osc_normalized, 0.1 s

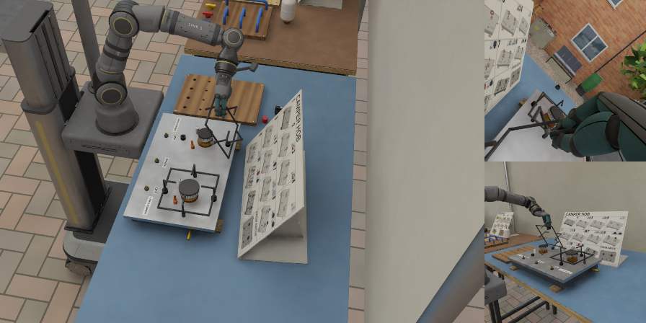R 454 -115 176, -3 -31 -95, -7 -95 31, 0, tips 13 40 104, 20 44 105, 5 43 105. Base. Camera 669 -1190 1229, -9 65 -76, 99 17 3

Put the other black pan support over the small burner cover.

[-0.017, -0.001, -0.021, -0.001, -0.001, 0.007, 0.99, 0.000, 0.000, 0.000, 0.000, 0.000, 0.000, 0.000, 0.000, 0.000, 0.000, 0.000, 0.000]
